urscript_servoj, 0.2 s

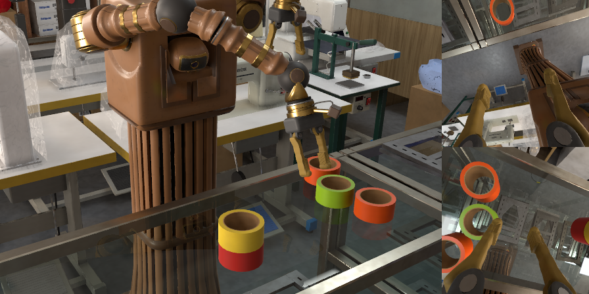R joints 112 -12 40 63 -65 -44 61, 612 48 117, 41 3 -91, 9 -100 1, 50. L joints 172 18 25 126 -24 -57 38, 326 178 302, -3 1 -100, 0 -100 -1, 100. Torso joints 546. Camera 1454 -764 674, -76 50 -41, 55 84 1
servoj([1.9504, -0.2154, 0.7028, 1.0924, -1.1341, -0.7734, 1.0699]) # right
rq_move(128) # right
servoj([3.0021, 0.3176, 0.4378, 2.1998, -0.4174, -0.9993, 0.6555]) # left
rq_move(0) # left
set_torso([0.546])

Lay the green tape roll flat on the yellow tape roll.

servoj([1.8852, -0.3159, 0.7075, 0.9924, -1.1482, -0.7937, 1.1124]) # right
servoj([3.0329, 0.3174, 0.4372, 2.2013, -0.4178, -0.9980, 0.6555]) # left
